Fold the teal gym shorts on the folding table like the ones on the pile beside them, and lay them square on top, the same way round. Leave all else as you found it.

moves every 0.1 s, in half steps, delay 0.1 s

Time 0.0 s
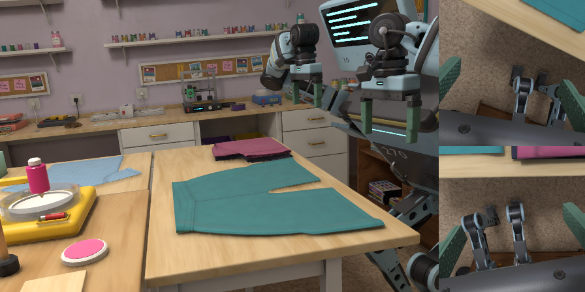C513 R566539543501600500463500593110e551516612 L585545440500600500465500594110e643522401

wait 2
R500502500 L500502500
Re500494502 Le502494498
hold
Re503488507 Le506484499
R498504500e502486509 Le509482498
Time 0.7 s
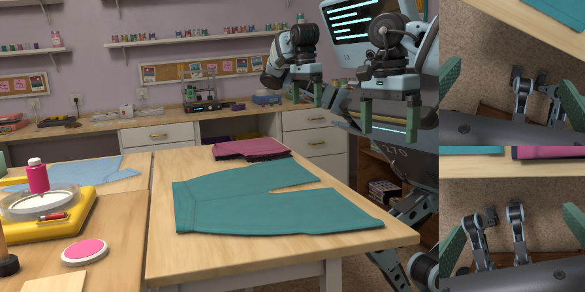C513 R566539543501600500463500593110e551515612 L585545440500600500465500594110e644520401

Re502482509 L498500500e509480498
Re502484509 L500504500e509480498
Re502482509 Le509478498
Re504478509 Le509476498
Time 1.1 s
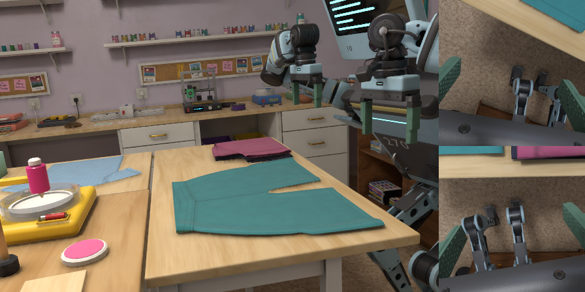C513 R566540543501600500463500593110e552511614 L585545440500600500465500594110e646516400

Re504476509 Le510474500
Re505478507 Le508474500
Re503478507 Le508474500
Re503478507 Le508472500
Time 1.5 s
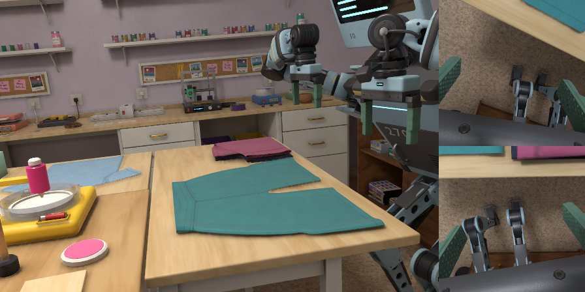C513 R566540543501600500463500593110e553506616 L585545440501600500465500594110e648511400

Re505476507 Le508472500
Re503478507 Le506476499
Re503478505 Le506474499
R498500500e503476505 Le506472499
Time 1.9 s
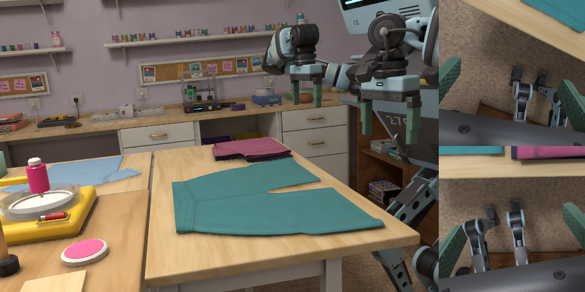C513 R566540543501600500463500593110e553502618 L585545440500600500465500594110e649505400

Re503476505 Le506472501
Re503478505 Le504474501
Re503478505 Le504476501
Re502480502 L500498500e502478500
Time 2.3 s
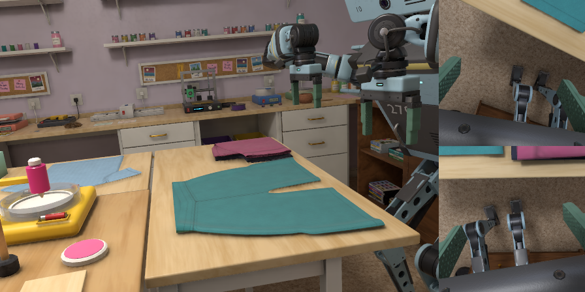C513 R566540543501600500463500593110e554497619 L585545440501600500465500594110e650499400

Re502480502 Le502478500
hold
Re502486500 Le502484500
R500498502 L500498500
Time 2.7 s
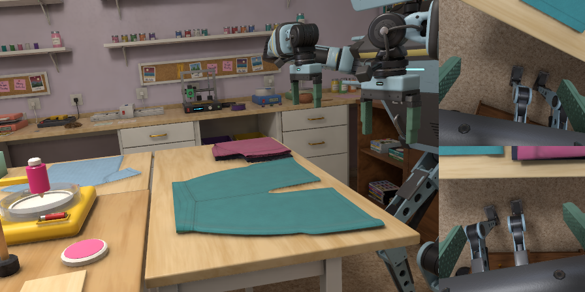C513 R566540543501600500463501593110e554492619 L585545440500600500465500594110e651494400

Re502488500 Le502486500
hold
hold
hold
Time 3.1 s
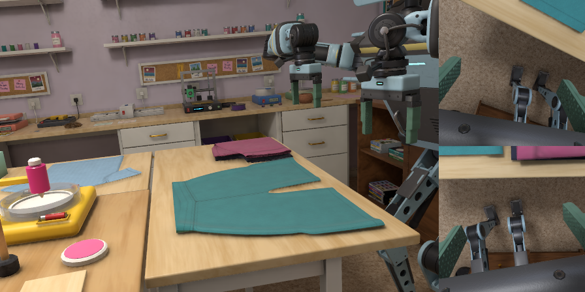C513 R566539543501600500463501593110e555490620 L585545440500600500465500594110e651492400

hold
hold
B501501499
B502504497
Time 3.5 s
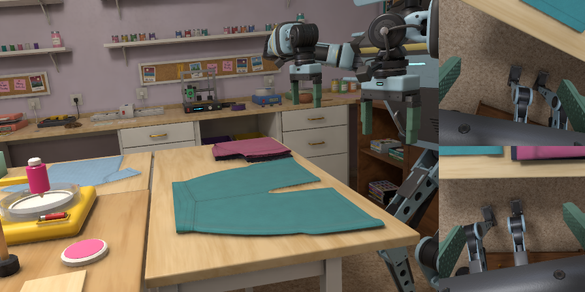C513 R566539543501600500463501593110e555491620 L585545441500600500465500594110e651492400

B504508495
B505512493
B507515490
L500500498 B508517488
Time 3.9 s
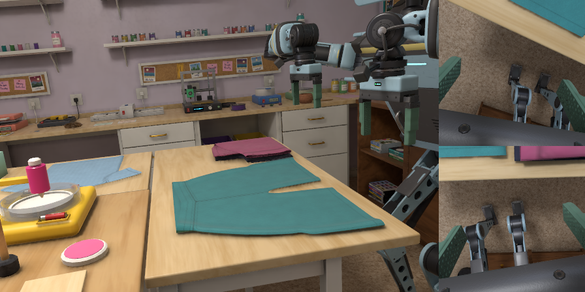C513 R566539541501600500465501593110e555491618 L584545438500600500466500594110e649492397

B510520486
B511523485
B512526483
B514528481
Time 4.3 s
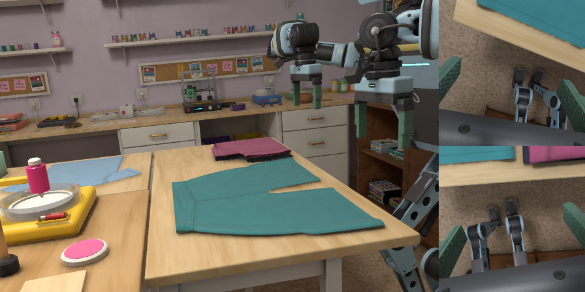C513 R565539535501600500469501595110e558491613 L578545432500600500471500596110e642492388

B515530479
B516533478
B516534478
B518536476
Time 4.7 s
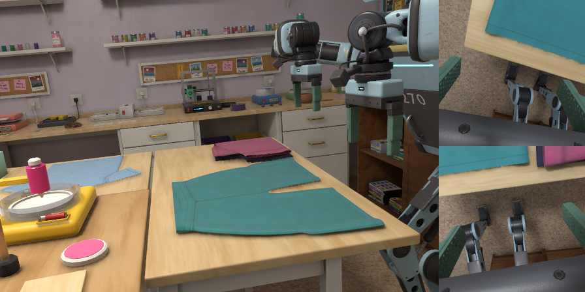C513 R563539527501600499475501597110e561491606 L569545423500600500477500597110e631492376

B518536475
B518537475
R500500500 B519538474
B519538474
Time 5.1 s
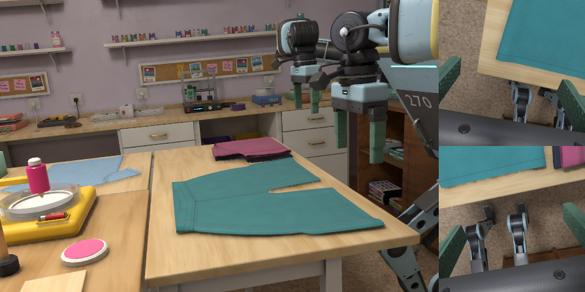C513 R561539518501600499483501598110e564491596 L559545413500600500484500599110e617492362

B519539474
B519538475
B519537475
B518537475
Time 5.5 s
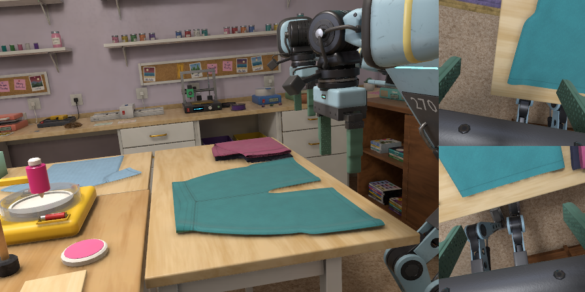C513 R557539509501600499490501599110e566491586 L548545405500600500491500600110e600492348

B517536476
B517534477
B516532478
B515531479
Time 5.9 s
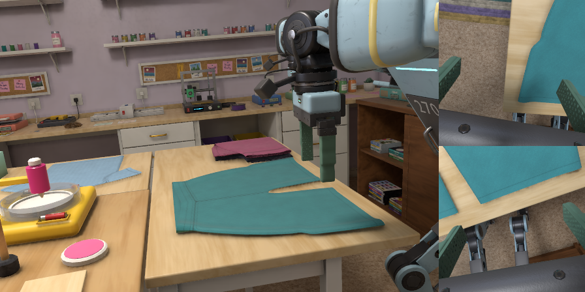C513 R553539499501600499498501600110e568491576 L535545396500600500499500600110e584492337

B514529481
B513526483
B511523484
B510520486
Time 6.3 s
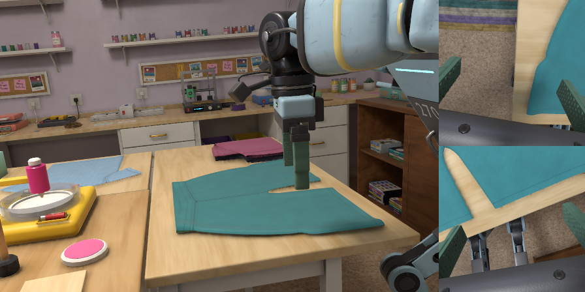C513 R549539493501600499503501600110e569491568 L526545391500600500504500600110e571492329

B508517488
B507514490
B505512492
B504509495
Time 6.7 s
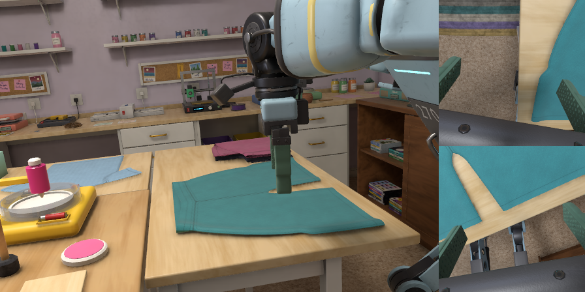C513 R547539489501600499507501600110e569491564 L520545388500600500508500600110e562492324

B502505497
hold
hold
hold
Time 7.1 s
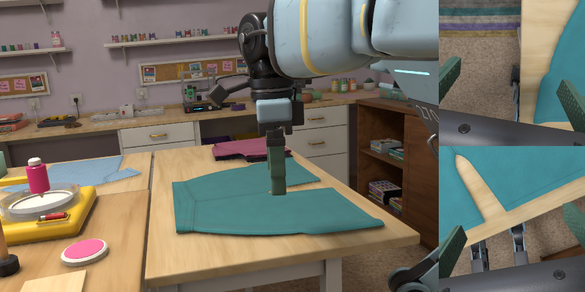C513 R546539488501600499508501600110e569491562 L518545387500600500509500600110e559492322

hold
R502502488500498500460 L493504505500498502460
R505504476500496500460 L487508512500498502460
R505504466500496500460 L480514516500498502460
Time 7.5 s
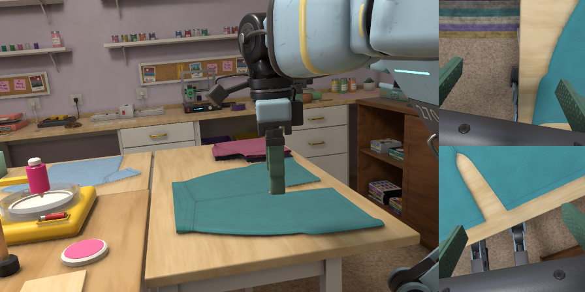C513 R547540487501600499507501600100e569491562 L517545388500600500509500600099e559492323

R506506460500494500460 L476516520501496504460
R509510455500492500471 L473518523501494506473
R511512447500492500500 L472518527501494506500
R510514441500492500500 L467520530499496506500
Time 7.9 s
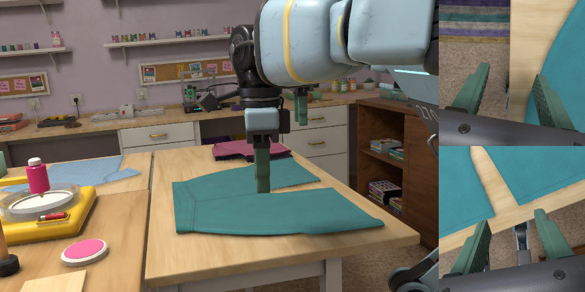C513 R549541477501600500502500600050e563490555 L512549393496600500505500600050e555493327

R511516437500492502500 L465522532499494506500
R512520431500490502500e465498440 L461524533500494508500
R512524427500488500500e465498430 L458526535500492508500
R515528424500490500500 L458528537500492508500
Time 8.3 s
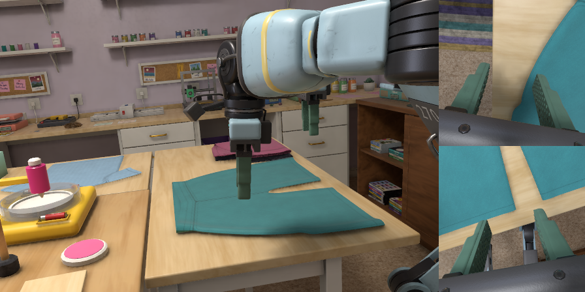C513 R551545465500600500496500600050e556490543 L505553399492600499502501600050e550495334

R515530424500490500500 L458526537500492508500e476508540
R513530423500488500500 L458526537500494510500e478502538
R514532421500488500500 L458526537500494510500
R514534421 L458526537500492508500
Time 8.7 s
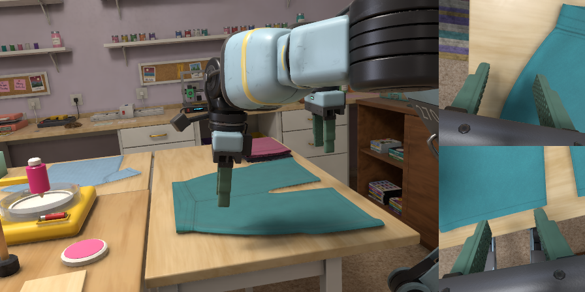C513 R555552446501600501486499599050e549492525 L494560408486599498495501600050e544496343

R513534425498498502500 L458526535500492508500
R512536429 L463524533500494508500
R514538431e496516428 L465522534500494508500
R513538435 L466522530501494506500
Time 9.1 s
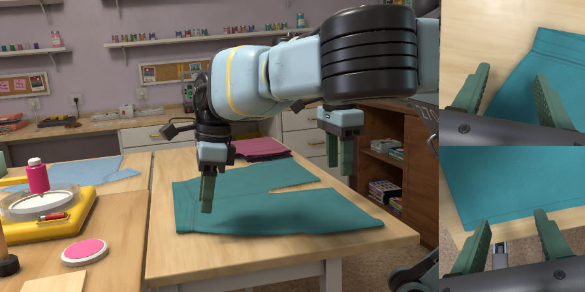C513 R558560430500600500484500599050e546497508 L486565415480598497490501599050e539500352

R512538441500498500500 L468520526501494506500
R511538447 L475522524499496506500
R507530453 L475512522499496506500
R507526463 L480510518501496504500
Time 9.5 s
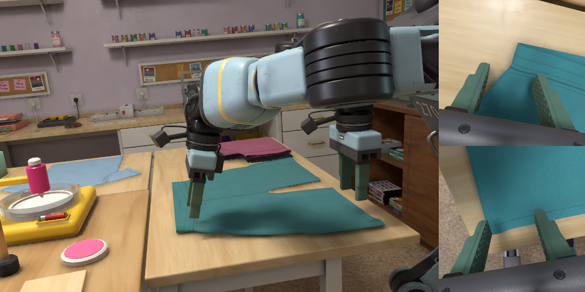C513 R561568417501600501484500599050e546501494 L479570421476597496486501599050e537502361

R504522470 L485508513501498504500
R502512482 L493506507
L498502502
hold
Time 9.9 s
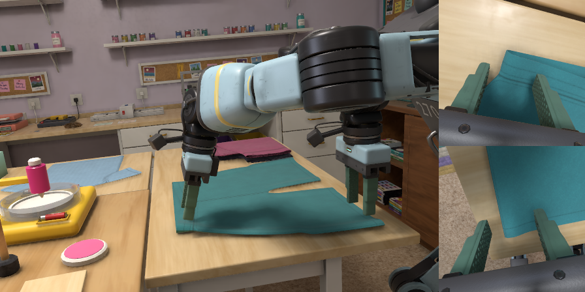C513 R562571412500600500484500599050e548504487 L476571423474597496484500599050e536504365

hold
R500506500e498510502 L498506500
R500512500 L496512499
R500516500 L494516499
R500518500500502502500 L489516502
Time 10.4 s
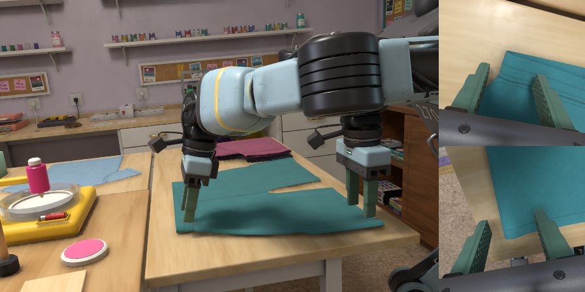C513 R562573412501600500484500599050e547506487 L476573423475597496484500599050e536506365

R502524500 L492524500
R500524498 L492522500
R500520498 L492518500
R500514500 L494514499
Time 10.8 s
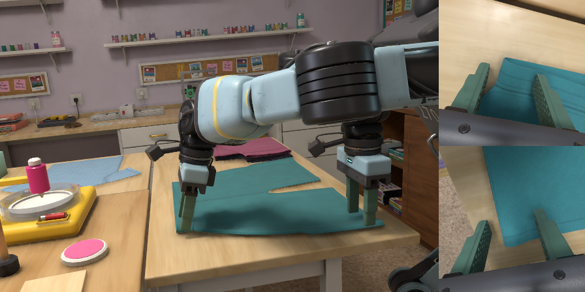C513 R562577412500600500485500599050e547509487 L474577423474597496484500599050e535508367

R500508500
L498502500
hold
hold
